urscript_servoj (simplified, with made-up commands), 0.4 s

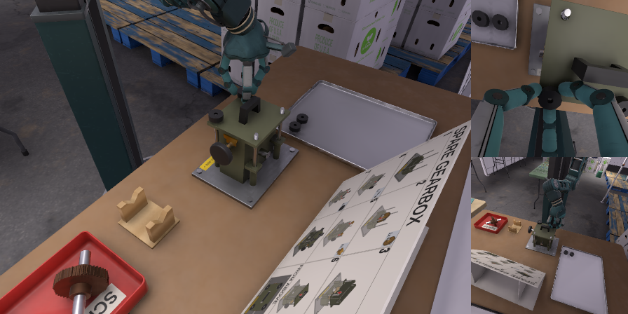R joints 69 6 99 41 -103 98, 264 -287 162, 0 0 -100, -92 -39 0, 29, tips 0 -21 153, 20 12 153, -20 12 153. Torso joints 817. Base. Camera 120 -893 571, 14 69 -70, 98 -19 1
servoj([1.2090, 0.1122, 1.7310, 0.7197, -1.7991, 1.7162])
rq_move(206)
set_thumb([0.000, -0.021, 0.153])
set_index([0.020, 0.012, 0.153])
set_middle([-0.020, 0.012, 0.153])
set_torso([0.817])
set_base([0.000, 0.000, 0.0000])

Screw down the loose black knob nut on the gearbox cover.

servoj([1.2096, 0.0946, 1.7511, 0.7103, -1.7521, 1.7763])
rq_move(238)
set_thumb([0.000, -0.003, 0.144])
set_index([-0.003, -0.002, 0.139])
set_middle([0.003, -0.002, 0.139])
set_base([0.000, 0.000, -0.0003])
